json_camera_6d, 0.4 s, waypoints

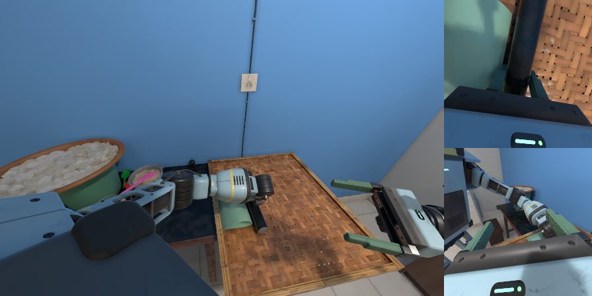R 264 128 319, -95 -11 29, 28 -68 67, 110. L 143 255 730, -6 54 84, 99 -10 13, 44. Camera 655, 0 -83 -55
{"right": {"position": [0.264, 0.128, 0.319], "rotation": [-0.124, -0.721, -0.682, 0.282, -0.685, 0.672], "gripper": 0.110}, "left": {"position": [0.143, 0.255, 0.730], "rotation": [-0.152, -0.837, 0.526, 0.987, -0.098, 0.128], "gripper": 0.044}}

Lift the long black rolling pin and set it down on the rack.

{"right": {"position": [0.264, 0.128, 0.318], "rotation": [-0.124, -0.722, -0.681, 0.282, -0.684, 0.673], "gripper": 0.110}, "left": {"position": [0.174, 0.246, 0.737], "rotation": [-0.147, -0.839, 0.524, 0.987, -0.091, 0.131], "gripper": 0.034}}
